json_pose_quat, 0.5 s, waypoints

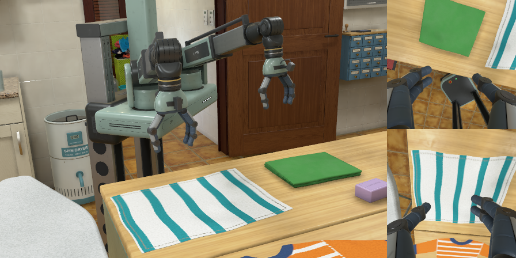R 357 -598 1028, 0 1 -100, 57 82 1, 77, tips 0 -49 146, 12 45 147, -12 45 147. L 541 -187 1053, 10 -5 -99, -56 -83 -1, 78, tips 0 49 146, 12 -45 147, -12 -45 147. Camera 853 -1560 1404, -39 87 -30, 92 40 -4
{"right": {"position": [0.357, -0.598, 1.028], "rotation": [0.000, 0.299, 0.954, 0.004], "gripper": 0.077, "thumb": [0.000, -0.049, 0.146], "index": [0.012, 0.045, 0.147], "middle": [-0.012, 0.045, 0.147]}, "left": {"position": [0.541, -0.187, 1.053], "rotation": [0.010, 0.954, -0.295, 0.057], "gripper": 0.078, "thumb": [0.000, 0.049, 0.146], "index": [0.012, -0.045, 0.147], "middle": [-0.012, -0.045, 0.147]}}

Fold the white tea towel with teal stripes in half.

{"right": {"position": [0.343, -0.626, 1.007], "rotation": [0.003, 0.479, 0.878, 0.001], "gripper": 0.066, "thumb": [0.000, -0.041, 0.146], "index": [0.012, 0.038, 0.147], "middle": [-0.012, 0.038, 0.147]}, "left": {"position": [0.536, -0.245, 1.030], "rotation": [0.016, 0.874, -0.476, 0.094], "gripper": 0.068, "thumb": [0.000, 0.044, 0.146], "index": [0.012, -0.040, 0.147], "middle": [-0.012, -0.040, 0.147]}}
